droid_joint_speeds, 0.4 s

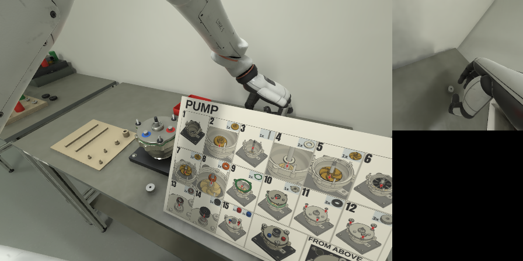R joints 18 46 80 -67 60 86, 689 -347 925, -1 -5 -100, 3 -100 5, 20, tips 24 37 155, 24 96 157, 9 61 106, -14 57 94, -30 55 85. Torso joints 586. Camera 136 -216 1321, 76 17 -63, 18 -98 -5

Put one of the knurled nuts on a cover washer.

[0.09, 0.20, -0.11, -0.02, -0.13, 0.05, 0.85, 0.000, 0.000, 0.000, 0.000, 0.000, 0.000, 0.000, 0.000, 0.000, 0.000, 0.000, 0.000, 0.000, 0.000, 0.000, 0.000]
